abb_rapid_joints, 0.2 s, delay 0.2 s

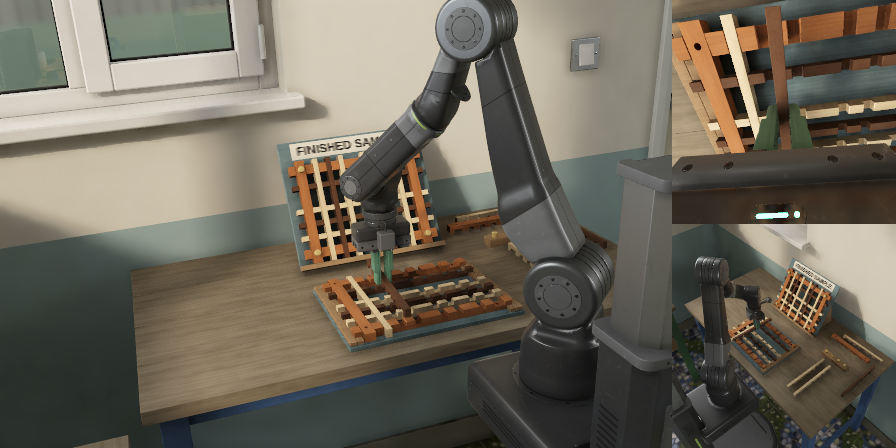R joints -39 29 104 0 47 42, 406 195 863, 0 -1 -100, -4 -100 1, 11. Torso joints 389. Base. Camera -788 621 1481, 90 -25 -36, -29 -95 -6
MoveAbsJ [-38.9,29.0,104.3,-0.2,47.1,41.6], vmax, fine, tool0;
g_MoveTo 11.3;
Set_torso [389.2];
Set_base [0.0,0.0,0.0];

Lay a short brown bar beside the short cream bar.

MoveAbsJ [-39.7,31.4,103.4,-0.1,45.1,39.8], vmax, fine, tool0;
g_MoveTo 0.3;
Set_base [0.1,0.1,0.0];
